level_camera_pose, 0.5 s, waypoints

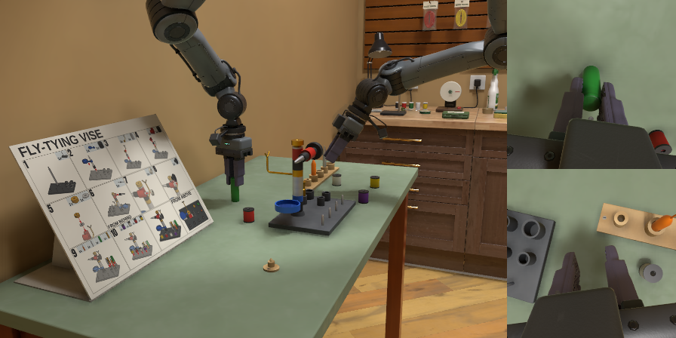R 213 316 1390, -53 85 1, 3 1 100, 31. L -61 365 1333, 0 100 0, 76 0 -65, 21. Base. Camera 424, -1 24 97, 100 3 0
R553579598447585501503501600031 L485591583500600500576500435021 B500500500

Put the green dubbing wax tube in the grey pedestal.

R560583643459587528557500582031 L485591583500600500576500435016
